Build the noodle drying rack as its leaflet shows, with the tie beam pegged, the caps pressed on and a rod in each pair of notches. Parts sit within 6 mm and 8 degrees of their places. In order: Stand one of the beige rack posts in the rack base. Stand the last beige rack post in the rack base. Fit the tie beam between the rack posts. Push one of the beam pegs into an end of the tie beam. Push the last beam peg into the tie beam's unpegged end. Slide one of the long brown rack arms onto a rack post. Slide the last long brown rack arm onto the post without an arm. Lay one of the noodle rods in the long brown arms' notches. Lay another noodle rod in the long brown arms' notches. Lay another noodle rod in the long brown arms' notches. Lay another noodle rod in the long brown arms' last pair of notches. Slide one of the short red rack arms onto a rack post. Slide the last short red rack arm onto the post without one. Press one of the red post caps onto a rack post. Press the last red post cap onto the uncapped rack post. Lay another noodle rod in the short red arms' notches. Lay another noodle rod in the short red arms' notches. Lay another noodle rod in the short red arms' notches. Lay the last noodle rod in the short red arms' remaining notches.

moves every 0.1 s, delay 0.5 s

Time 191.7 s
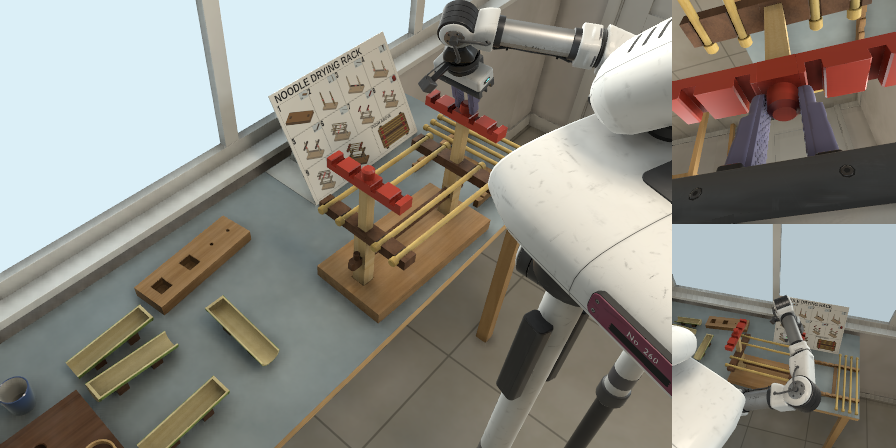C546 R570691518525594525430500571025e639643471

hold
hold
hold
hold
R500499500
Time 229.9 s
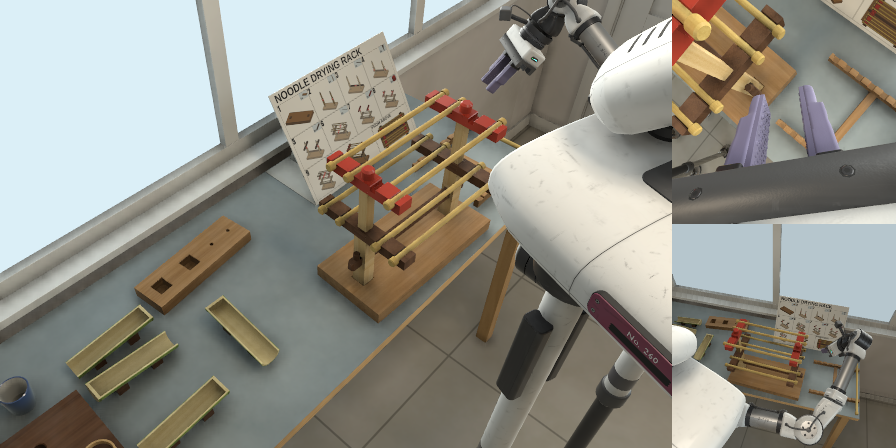C546 R590699546443582497496501600026e657684468

R547546520500523500500
R546547521500521500507
R543548521500519499500
R537546522500515499500
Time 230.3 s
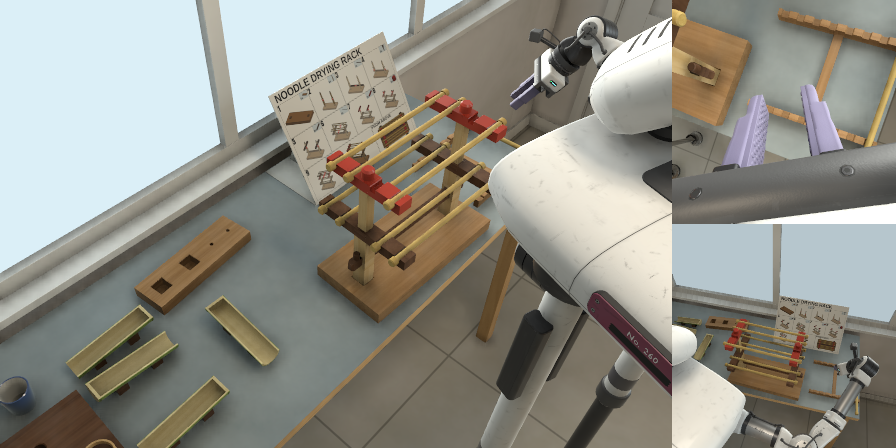C546 R610716554445582517531501595029e664692459

R528542521500511500500
R516532518501506500500
R506522513
R501510507
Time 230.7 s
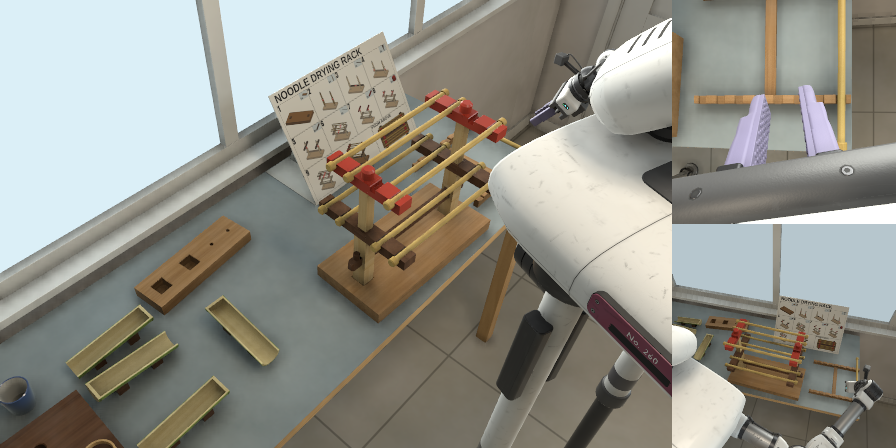C546 R629734562453582532558501582025e666700454

R500503503500500499500
hold
hold
hold
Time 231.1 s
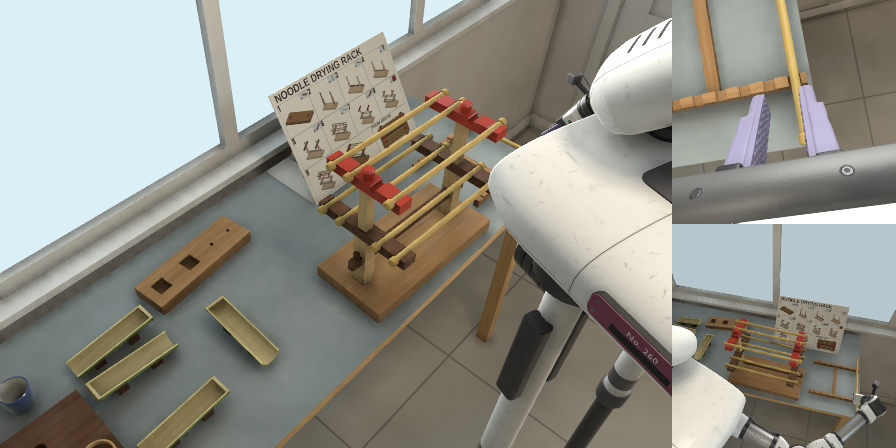C546 R639750570457582539568501573026e663706457

R495505503
R489512508
R482522515
R478527520
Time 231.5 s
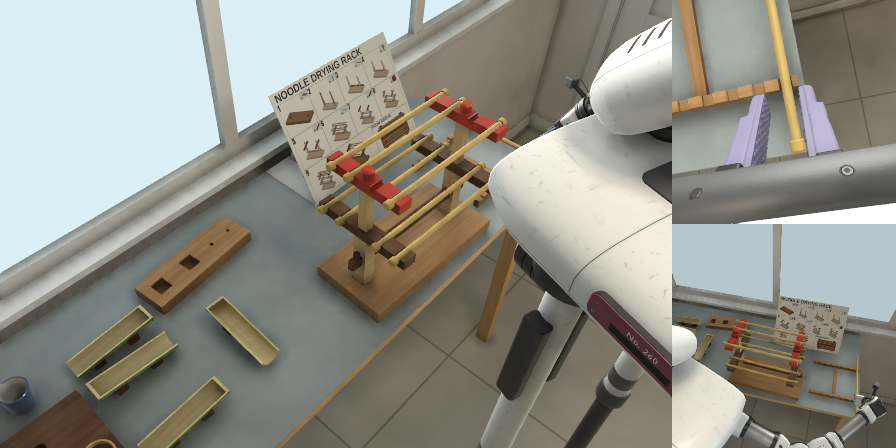C546 R639751571458582539568500573026e662706458

R476530521
R478529520
R482525517
R486519515
